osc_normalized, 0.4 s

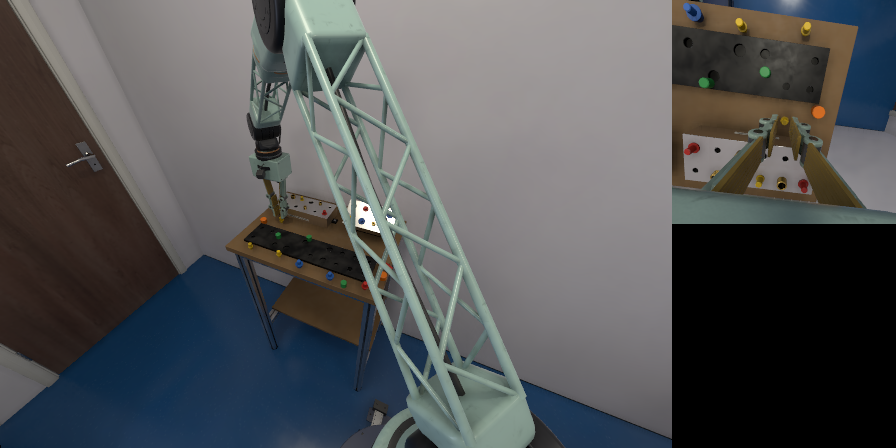R 887 106 941, 0 -1 -100, 71 71 -1, 23. Base. Head -21 39. Camera 60 179 1523, 72 -28 -63, -36 -93 0

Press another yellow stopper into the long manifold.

[-0.003, 0.005, -0.036, 0.003, 0.000, 0.006, 0.73, 0.000, 0.000, 0.000, 0.000, 0.000]
